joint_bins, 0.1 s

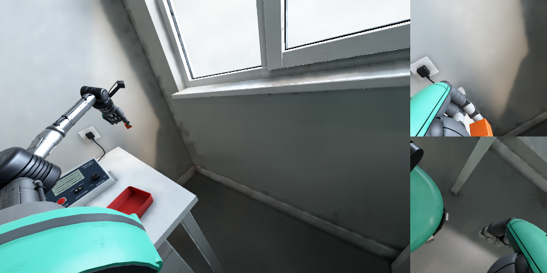R joints 35 104 -129 134 -65 -48 133, 19 -341 516, -33 0 -94, 94 0 -33, 96, tips 15 -12 123, 21 106 124, 4 106 125, -13 107 122, -28 104 102. L joints 80 106 -45 62 66 -68 57, 360 858 932, 25 11 -96, 3 -99 -10, 11, tips 15 -29 124, 15 -65 125, 7 -45 63, -10 -43 56, -22 -42 51. Torso joints 76. Base. Head 48 15. Camera 235 69 1115, 50 72 -48, 69 -67 -28

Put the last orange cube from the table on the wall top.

128 128 128 127 127 128 129 255 128 128 128 128 128 128 128 128 128 128 128 128 128 128 128 129 129 127 129 129 128 128 0 128 128 128 128 128 128 128 128 128 128 128 128 128 128 128 128 112 128 129 128 128
